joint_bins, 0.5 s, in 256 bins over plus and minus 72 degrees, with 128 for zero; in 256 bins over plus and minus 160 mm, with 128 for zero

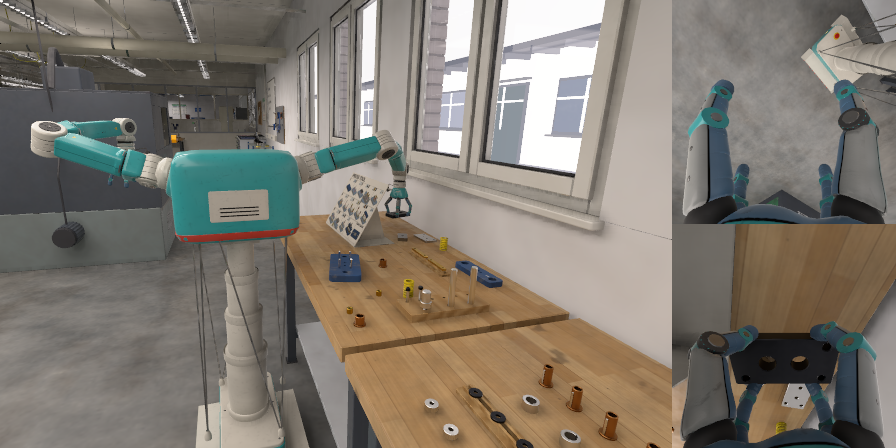R joints 78 110 -117 72 -57 62 -97, 246 -756 96, 0 0 -100, -48 -88 0, 77, tips 0 -45 123, 45 0 123, 0 46 123, -46 0 123. L joints 67 109 -46 129 -63 94 -48, 290 401 278, 0 0 -100, 0 -100 0, 126, tips 0 73 123, 73 0 123, 0 -73 123, -73 0 123. Torso joints 501. Base. Camera -1418 47 529, 93 -27 -26, -28 -96 1

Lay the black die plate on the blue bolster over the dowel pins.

128 129 129 128 127 129 127 125 128 128 128 128 128 128 128 128 128 128 128 128 128 128 128 128 128 128 128 255 128 128 128 128 128 128 128 128 128 128 128 128 128 128 128 128
